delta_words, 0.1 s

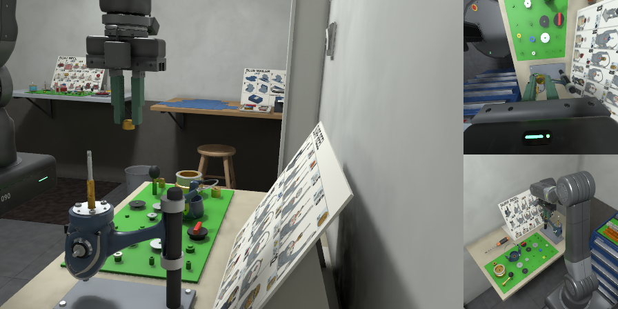R -161 102 617, 0 100 0, 99 0 -13, 18. Base. Camera 373, 1 25 97, 100 -5 0

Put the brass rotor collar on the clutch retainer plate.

R left 19 up 12 near 50 tipaway 0 close 6 B500500500
